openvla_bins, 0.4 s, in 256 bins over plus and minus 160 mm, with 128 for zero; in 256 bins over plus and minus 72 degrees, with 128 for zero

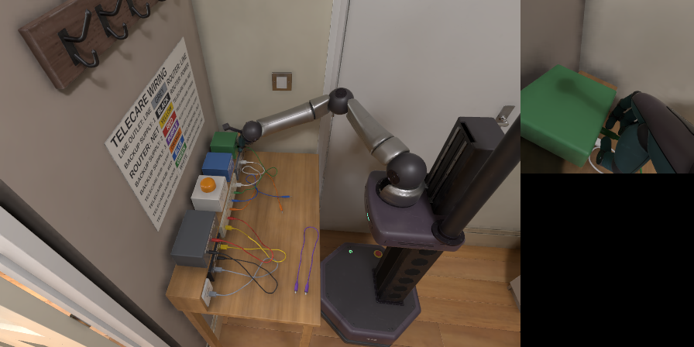R -94 -119 1339, -28 63 72, 8 -73 68, 6, tips 16 31 107, 18 58 109, 6 45 63, -10 43 56, -22 41 51. Base. Camera 1845, -6 -68 -73

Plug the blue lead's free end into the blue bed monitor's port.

129 125 125 128 128 128 21 129 130 127 128 129 128 128 127 134 128 127 132 128 127 131 128 128 128
